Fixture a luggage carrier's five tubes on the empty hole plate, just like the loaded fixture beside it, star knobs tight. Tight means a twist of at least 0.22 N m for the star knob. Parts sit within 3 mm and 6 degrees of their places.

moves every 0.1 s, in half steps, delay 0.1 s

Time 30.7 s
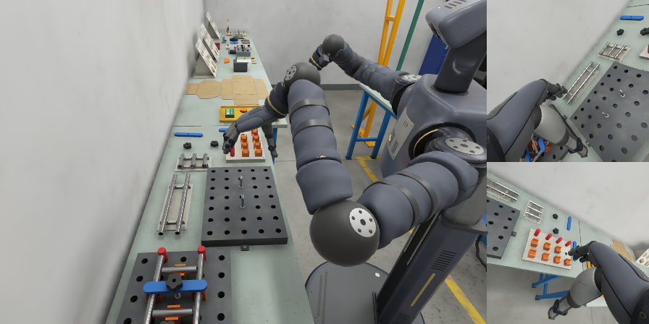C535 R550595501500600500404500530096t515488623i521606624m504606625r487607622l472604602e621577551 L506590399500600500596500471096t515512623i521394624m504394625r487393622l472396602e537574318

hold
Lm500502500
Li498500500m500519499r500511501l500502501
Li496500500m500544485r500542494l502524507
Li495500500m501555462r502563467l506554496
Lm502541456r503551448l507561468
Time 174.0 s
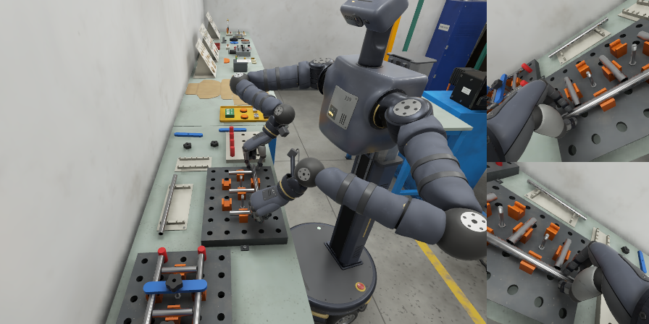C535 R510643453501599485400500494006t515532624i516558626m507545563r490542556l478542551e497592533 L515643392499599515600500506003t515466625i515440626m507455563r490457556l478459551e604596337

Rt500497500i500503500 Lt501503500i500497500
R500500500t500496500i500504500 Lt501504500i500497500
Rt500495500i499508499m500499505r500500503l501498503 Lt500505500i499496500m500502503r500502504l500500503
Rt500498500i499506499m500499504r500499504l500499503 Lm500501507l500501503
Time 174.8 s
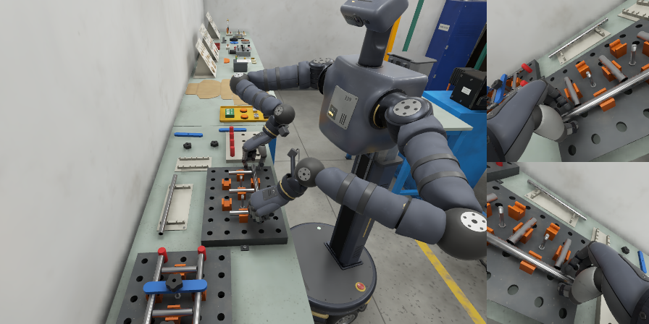C535 R510643453501599485400500494013t515527624i515567625m507543570r490541563l478541556e497592533 L515643392499599515600500506012t515473625i515433626m506457569r490459563l479461557e604596337

R500494500t500497500i500503500m500500502r500500502l501499503 L500494500t500502500i501498500m500500502r500500502
R498468500m500500502r500500502 L498468500t500503500m500500502
R490442500i500502500m500500502r500499501e494462504 L490442500m500500502r500501501l501500501
R458440498r500499501l500500501e497456516 L458440498m500500502r500501501
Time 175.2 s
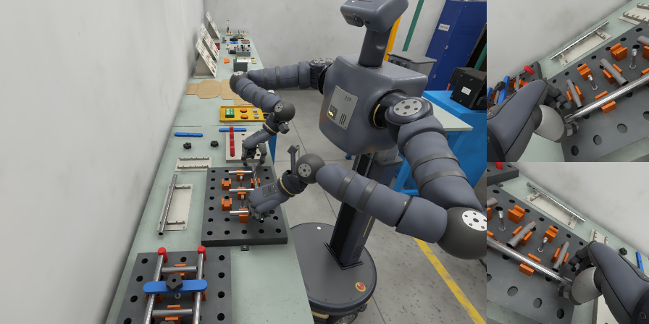C535 R510639453501599485400500494017t515525624i515569625m506544573r490541565l479539559e497591533 L514639392499599515600500506015t515475625i516431626m506457571r490459565l478461559e604595337

R426452495e501466528 L424452495m500500502
R402472494e503476534 L402472494500500500500
R394490494e503484532 L394490494i499500499m500499502
R394498494 L394498494e417506531
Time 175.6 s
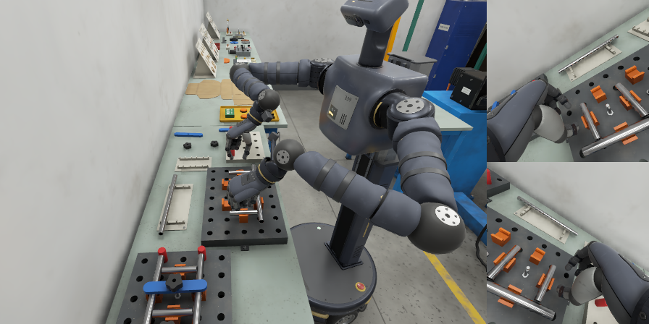C535 R493630452501599485400500494018t515525624i515570625m506544574r490540566l478539560e497583538 L497630391499599515600500506016t515476625i516431626m506457573r490460566l479461559e591595339

R394498494 L396500492e419498535
R394498494 L396500492
R394500494 L394502494
R394502494 L392502494
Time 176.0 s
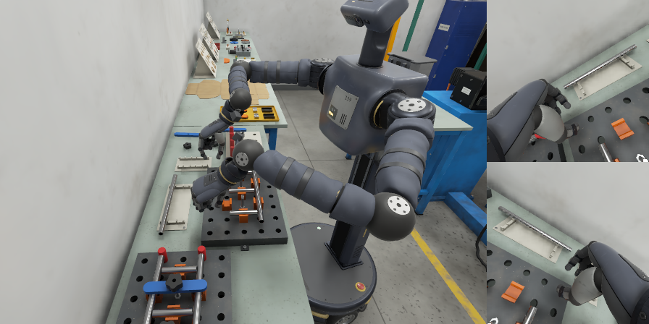C535 R470629450501599486400501494018t515525624i515570625m506544574r490540566l478539560e497582540 L475630389500599515600499506017t515476625i515431625m506456574r490460566l479461559e573595347

R396504494 L392502492
R398512492e495500472 L396512492
R402524492 L402524492
R424546495 L422548493
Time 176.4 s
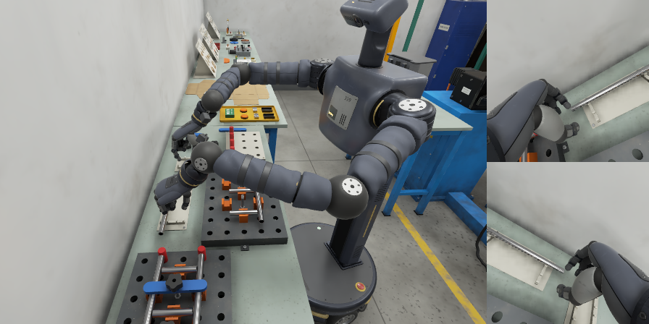C535 R447631449502599485400501494018t515525624i515570625m506544574r490540566l478539560e496582536 L452631388500599516600499506017t515476625i515431625m506456574r490460566l479461559e555595360

R450568496 L448566496
R474568497 L474568497e483518533
R492554498 L490552498e495514516
R500530498 L500530496
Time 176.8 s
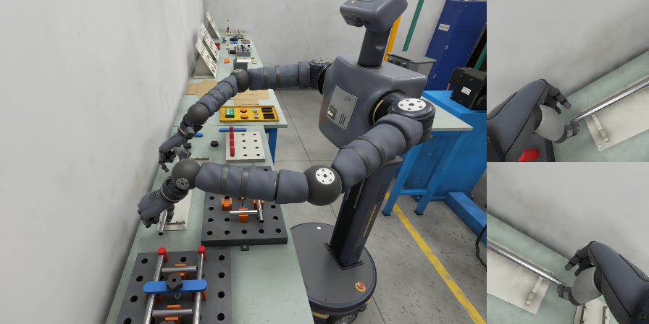C535 R437644448502599485400501494018t515525624i515570625m506544574r490540566l478539560e496588530 L441644387500599515600499506017t515476625i515431625m506456574r490460566l479461559e546597372

hold
R502500500
L500500500
R500502500 L500502500
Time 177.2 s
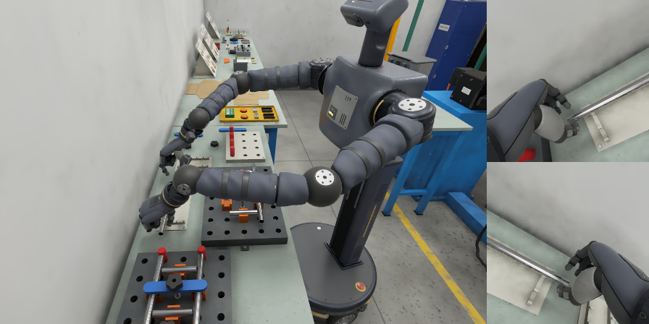C535 R437646448501599485400500494018t515525624i515570625m506544574r490540566l478539560e496590530 L441646387499599515600500506017t515476625i515431625m506456574r490460566l479461559e546598373

R500516500 L500516502
R502530500t500501500i500498500 L500530502t500499500i500499500
R502528502t500504499i500496499l501500499 L500528502t500494499i501504500m500500499
R502520502t500501500i500498500l501500500 L498518500t500498500i500502500m500501500
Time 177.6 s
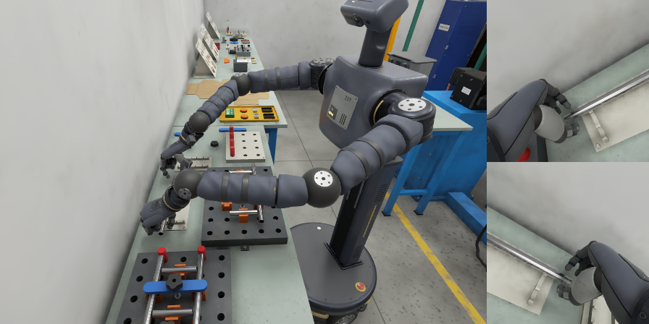C535 R437650448501599485400500494017t515525624i515569625m506544574r490540566l478539560e497592530 L441651387499599515600500506016t515475625i515430625m506456574r490460566l479461559e546600373

Rt500504499i500497499 L500508500t500495499i500504499m500500499
R500502500t501508498i501493498m500500497r500500497l500501498 Lt500502500i499500500m500500501
Rt500501500i500499500m500499500r501500500l500501500
Rt500503500i500497500m500500499r500500499l500500499 Lt500498501i500501501
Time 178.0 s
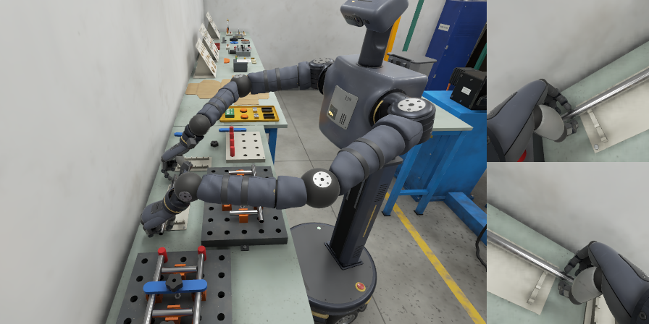C535 R437652448501599485400500494008t515531623i516563624m506544572r490540565l479540558e497593530 L441652387499599515600500506012t515472624i515433625m506457574r490460566l479461559e546601374

Rt499499502i499501502m500500502r500500502l500499501 Li500504500
Rt500501501i500499501 L500500500t500495500i501505500
Rt500502501i500498501r500500501 Lt500494500i501505500
Rt500505500i500495500 Lt499494500i500505500
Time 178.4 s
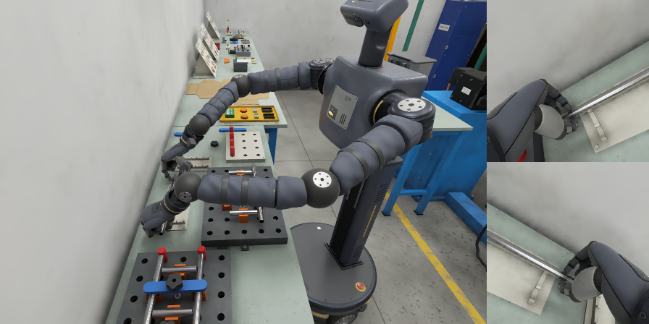C535 R437652448501599485400500494008t515531624i515564626m506543574r490540566l479539559e497593530 L441652387499599515600500506007t515469625i516437625m506457575r490460566l479461559e546601374

Rt500505500i500494500 Lt500495500i500505500
Rt500503500i501494500 Lt500497499i500503499
Rt500505498i501494498 Lt501492497i501508497m500500498r500500499l500500499
Rt501511496i502489496m500500497r500500497l500501498 Lt501487495i502513495m500500497r500500497l500500497
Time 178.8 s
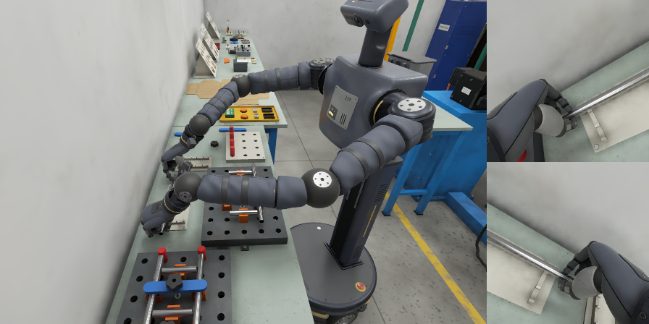C535 R437652448501599485400500494004t515533625i516561627m506544574r490540566l479539559e497593530 L441652387499599515600500506003t515466625i515439626m506457575r490460566l479461559e546601374

Rt501515494i502486494l501500497 Lt501485495i502514495
R502496500m500500497r500500497l501501497 L502494500m500500497r500500497l501500497
R502474500t501515495i502486495m500500497r500500497l501501498 L502474500m500500497r500500497l501499498
R504446500m500500497r500500497l501501498 L504448500m500500497l501499498
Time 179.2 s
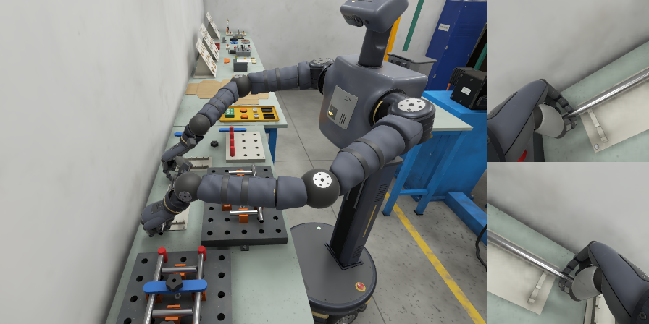C535 R438652448501599485400500494003t515534624i516560625m506544571r490540563l479540556e497593530 L441652387499599515600500506002t515466624i516440625m507456571r490460562l479461556e546601374

R514422501m500500497r500500497l500500498e495460514 L514422503m500500497r500500497l500500498
R530412501e497454522 L530410503
R558422502m500500497r500501497l500500498e499462526 L558420504m500500497r500499497l500500498
R584444503e503474534 L584444505
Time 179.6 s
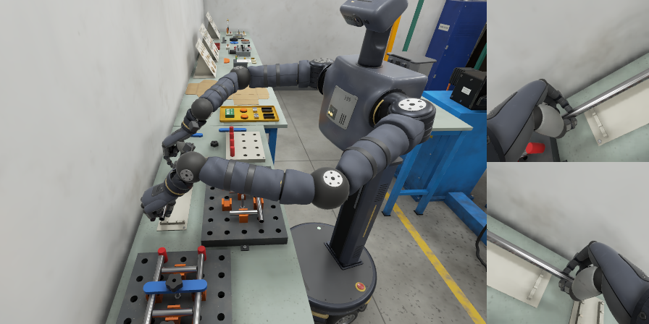C535 R442635449501599485400500494003t515534624i516560625m506544568r490540560l479540554e496586533 L446635388499599515600500507002t515465624i516440625m507456568r490460559l479460554e548596368

R600470506e505488534 L600472506m500500497l500499498
R606490506m500500497r500501498l500501498e505496528 L606492506
R608500506e503498520 L608502508m500500497r499499499l500499499
R608504508e502500512 L606504508
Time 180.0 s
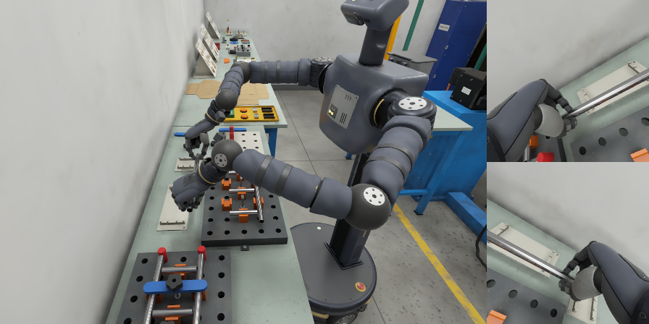C535 R463630450500599485400499494003t515534624i516560625m507544564r490541557l479541552e497582539 L467629389498599514600501507002t515465624i516440625m507456565r490459557l479459552e563595353

R602512506m500501499r499501499l500501499 L600512508e576504457
R588522505 L588522505m500499499r500499499e567498466
R558536502 L558536504
R528542501 L528544503
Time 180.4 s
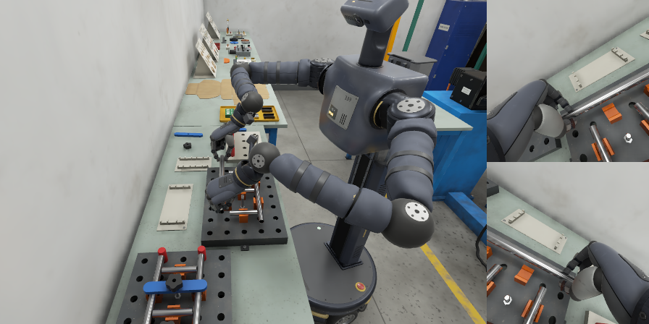C535 R484633451500599485400499494003t515534624i516560625m507545563r490542556l478542551e497583541 L488633390498599514600501507002t515465624i516440625m507455562r490458556l478459551e580596343

R508530500 L508530502
R502512500
hold
hold
